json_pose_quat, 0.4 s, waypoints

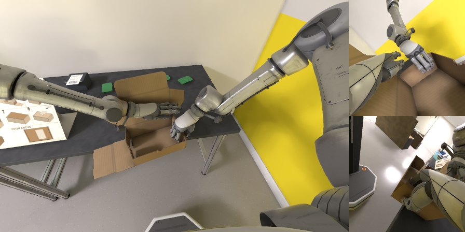R 485 -105 891, -1 5 -100, -26 96 5, 9, tips 17 41 132, 27 66 135, 7 66 133, -11 66 130. L 549 -12 940, 5 -39 -92, -13 91 -39, 39, tips 30 -105 101, 29 -155 105, 5 -165 111, -19 -156 105. Base. Camera 135 -12 1451, 66 -10 -75, -15 -99 0
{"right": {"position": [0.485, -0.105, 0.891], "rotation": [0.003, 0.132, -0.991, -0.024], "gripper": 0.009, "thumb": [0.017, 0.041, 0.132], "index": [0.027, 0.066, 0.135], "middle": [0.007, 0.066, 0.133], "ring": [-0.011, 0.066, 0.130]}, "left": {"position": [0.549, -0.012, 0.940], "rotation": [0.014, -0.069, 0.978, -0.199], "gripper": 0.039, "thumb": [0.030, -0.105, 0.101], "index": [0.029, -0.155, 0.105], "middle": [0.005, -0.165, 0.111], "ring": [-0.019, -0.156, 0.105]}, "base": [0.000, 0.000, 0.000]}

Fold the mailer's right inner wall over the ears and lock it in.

{"right": {"position": [0.484, -0.105, 0.893], "rotation": [0.003, 0.134, -0.991, -0.024], "gripper": 0.000, "thumb": [0.018, 0.071, 0.118], "index": [0.021, 0.040, 0.124], "middle": [0.006, 0.057, 0.131], "ring": [-0.011, 0.063, 0.129]}, "left": {"position": [0.549, -0.013, 0.940], "gripper": 0.038, "thumb": [0.030, -0.104, 0.102], "index": [0.029, -0.154, 0.105], "middle": [0.005, -0.165, 0.110]}}
